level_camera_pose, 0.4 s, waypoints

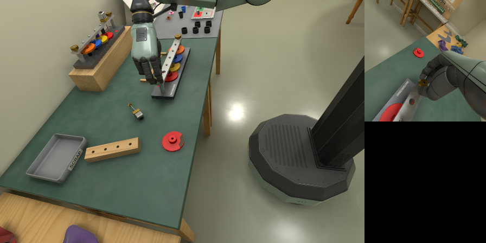R -144 390 520, 0 100 0, -9 0 -100, 19, tips 20 36 149, 31 74 150, 8 74 150, -13 49 75. Base. Camera 1310, -12 78 61, 99 15 0
R464598380500600500491500400019t500500500i500500500m500500500r500500500 B500500500

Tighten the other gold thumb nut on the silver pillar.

R464598380500600500440500420004t501513496i499494498m500493498r500501496
